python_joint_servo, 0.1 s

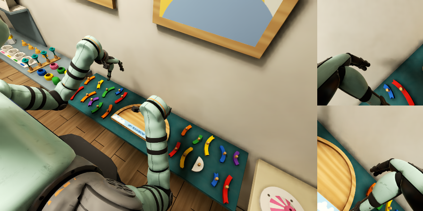R joints 24 13 -19 129 57 -140 83, 425 -142 160, -1 0 -100, 100 0 -1, 81, tips 13 -10 103, 18 89 104, 3 89 105. L joints 37 15 -6 117 64 -139 74, 503 185 210, 0 0 -100, -100 0 0, 81, tips 13 10 103, 18 -89 104, 3 -90 105. Torso joints 275. Base. Camera 70 -300 707, 58 29 -76, 53 -85 8
right.servo_j([0.421, 0.230, -0.325, 2.258, 0.986, -2.440, 1.444])
right.gripper.move(0.081)
right.move_thumb(0.013, -0.010, 0.103)
right.move_index(0.018, 0.089, 0.104)
right.move_middle(0.003, 0.089, 0.105)
left.servo_j([0.641, 0.266, -0.104, 2.036, 1.116, -2.432, 1.299])
left.gripper.move(0.081)
left.move_thumb(0.013, 0.010, 0.103)
left.move_index(0.018, -0.089, 0.104)
left.move_middle(0.003, -0.090, 0.105)
torso.move(0.275)
base.move(0.000, 0.000, 0.000)

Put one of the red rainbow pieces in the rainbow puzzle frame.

right.servo_j([0.453, 0.250, -0.326, 2.294, 1.061, -2.516, 1.524])
left.servo_j([0.663, 0.256, -0.085, 2.072, 1.165, -2.510, 1.345])
torso.move(0.250)
